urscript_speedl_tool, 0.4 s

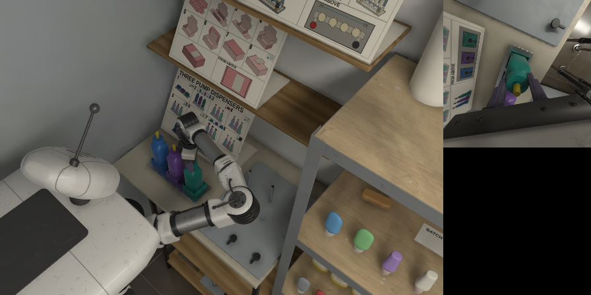R -118 1242 931, 0 100 -1, -13 -1 -99, 42. Base. Camera 1423, 0 78 63, 100 1 0

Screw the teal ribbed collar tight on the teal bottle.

speedl(in_tool([-0.002, 0.001, -0.002, 0.00, -0.01, 1.98]), a=5)
rq_move(170)
set_base([0.000, 0.000, 0.000])
